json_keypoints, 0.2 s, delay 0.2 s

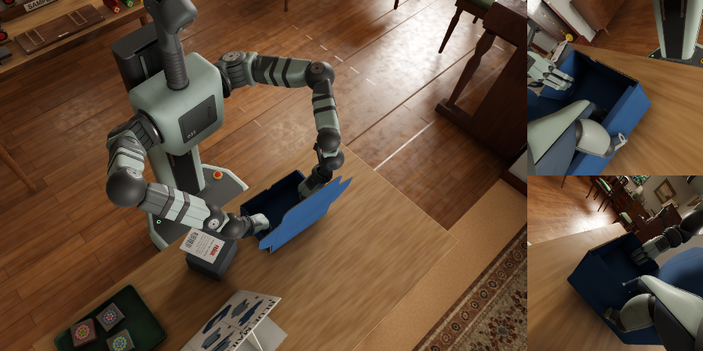R 473 -87 824, -1 -2 -100, 15 99 -2, 4, tips 14 34 103, 19 50 104, 3 51 104, -10 51 101. L 496 144 816, 1 30 -95, 24 92 29, 4, tips 13 -32 103, 17 -49 104, 3 -49 103, -11 -46 99. Base. Camera 873 -478 2017, -37 39 -84, 71 70 1
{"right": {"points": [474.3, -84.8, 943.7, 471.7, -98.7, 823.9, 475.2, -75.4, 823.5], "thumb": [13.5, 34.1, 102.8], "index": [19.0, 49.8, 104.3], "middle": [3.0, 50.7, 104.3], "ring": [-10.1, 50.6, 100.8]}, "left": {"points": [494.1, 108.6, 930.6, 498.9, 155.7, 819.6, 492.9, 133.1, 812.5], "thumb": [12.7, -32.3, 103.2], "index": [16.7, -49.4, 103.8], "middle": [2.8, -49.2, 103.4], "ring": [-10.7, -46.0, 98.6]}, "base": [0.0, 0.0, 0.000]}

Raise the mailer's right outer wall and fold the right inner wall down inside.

{"right": {"points": [473.4, -83.1, 934.2, 471.4, -95.3, 814.4, 474.4, -75.0, 814.0], "thumb": [18.6, 66.2, 81.8], "index": [16.9, 34.7, 97.4], "middle": [3.6, 44.1, 101.2], "ring": [-9.3, 44.6, 98.3]}, "left": {"points": [493.3, 106.8, 919.1, 497.6, 152.8, 807.9, 492.8, 134.4, 801.9], "thumb": [15.9, -63.5, 85.1], "index": [16.7, -33.6, 97.0], "middle": [3.2, -45.3, 101.9], "ring": [-9.2, -39.5, 95.9]}, "base": [0.0, 0.2, 0.000]}
